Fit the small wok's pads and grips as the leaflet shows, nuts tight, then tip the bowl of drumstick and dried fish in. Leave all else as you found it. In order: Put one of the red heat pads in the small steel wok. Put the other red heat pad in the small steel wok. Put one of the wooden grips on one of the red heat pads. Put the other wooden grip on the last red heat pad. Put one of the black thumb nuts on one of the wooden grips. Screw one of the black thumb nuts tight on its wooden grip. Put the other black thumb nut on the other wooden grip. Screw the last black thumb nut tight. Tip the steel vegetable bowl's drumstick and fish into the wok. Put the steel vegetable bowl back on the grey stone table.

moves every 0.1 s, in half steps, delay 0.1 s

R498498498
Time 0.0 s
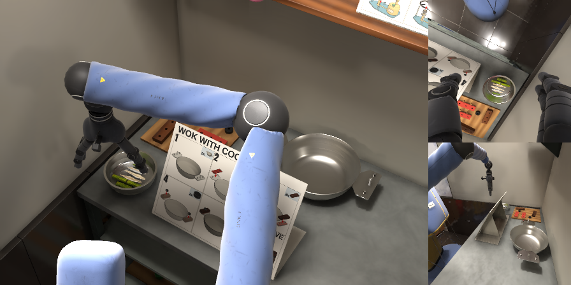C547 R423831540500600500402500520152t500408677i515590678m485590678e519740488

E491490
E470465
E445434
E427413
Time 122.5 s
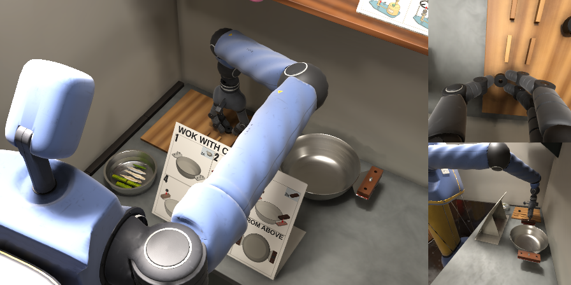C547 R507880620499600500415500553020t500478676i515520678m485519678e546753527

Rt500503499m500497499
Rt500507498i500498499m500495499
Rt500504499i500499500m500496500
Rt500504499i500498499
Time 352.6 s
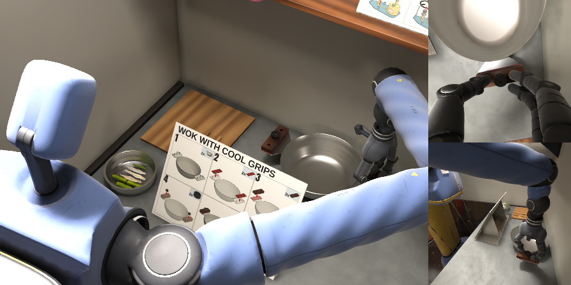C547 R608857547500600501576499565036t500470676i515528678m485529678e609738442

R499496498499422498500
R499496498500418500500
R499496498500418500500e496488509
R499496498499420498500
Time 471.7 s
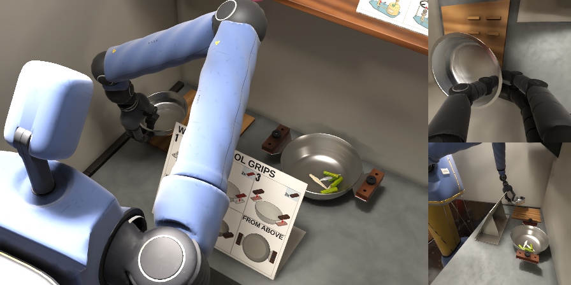C547 R441856594518593532452537420000t500488676i515508677m485507678e509714537

R471512456496496502500e491510505
R473512455495496503500
R472512454495496503500
R472510454496496502500
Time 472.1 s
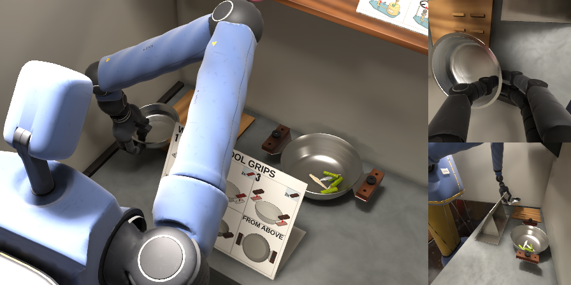C547 R435860584515594529454533418000t500488676i515508677m485507678e507716537

R472508454496496500500
R472508454496498500500i500481490m500481490
R469510453496498502500e489508506
R470510455495496503500e487508505
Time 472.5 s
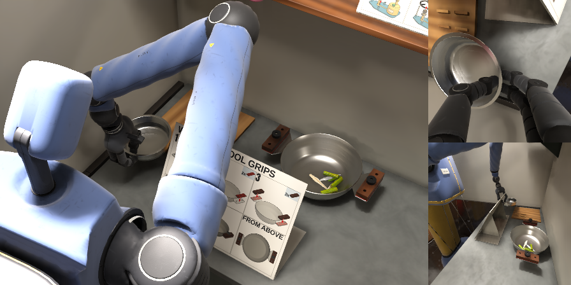C547 R429862574513595527455530416000t500488676i515508677m485507678e505718539

R471510456495496503500
R474516457495496503500
R474520457495496503500
R475526459495496503500
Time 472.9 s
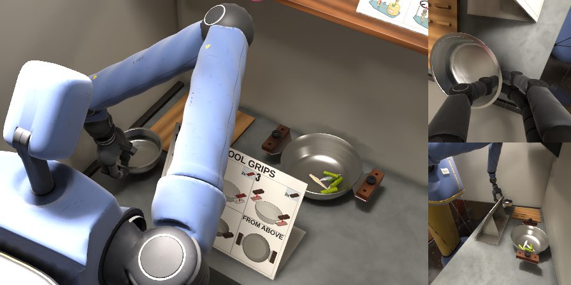C547 R423866564510597523457525413000t500488676i515508677m485507678e503721540

R479526461492494502500
R485522469492494502500
R490516478495498503500
R495508487
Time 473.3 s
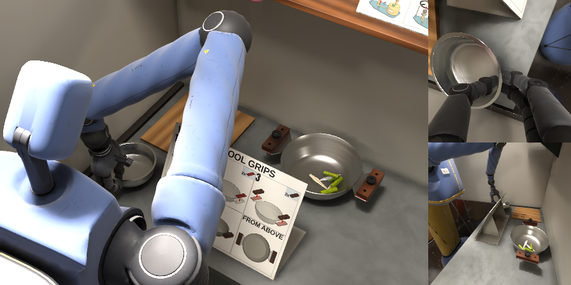C547 R420872558508598518459520411000t500488676i515508677m485507678e502727541

hold
hold
hold
R497500499
